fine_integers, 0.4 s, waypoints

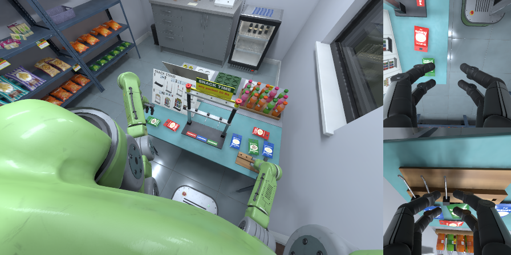R 486 -288 58, 46 -9 -88, 4 100 -8, 22, tips 18 -19 146, 18 19 147, -18 19 147, -18 -19 147. L 405 463 288, 0 0 -100, -100 0 0, 45, tips 18 31 146, 18 -30 146, -18 -30 146, -18 30 146. Base. Camera 95 28 917, 47 21 -86, 40 -92 0
48595,-28795,5846,299,26562,-1203,2177,1835,-1895,14635,1842,1882,14681,-1842,1885,14683,-1842,-1894,14658,40479,46273,28814,-22241,22166,-15,4545,1847,3109,14599,1842,-3036,14624,-1842,-3018,14638,-1842,2997,14622,0,0,0

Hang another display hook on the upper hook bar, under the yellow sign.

49113,-29027,3407,304,26548,-1243,2233,1835,-1903,14634,1842,1947,14613,-1842,1875,14687,-1842,-1957,14636,40449,46306,28810,-22251,22174,-9,4512,1843,3094,14597,1842,-3007,14619,-1842,-3028,14632,-1842,2940,14596,13,3,0
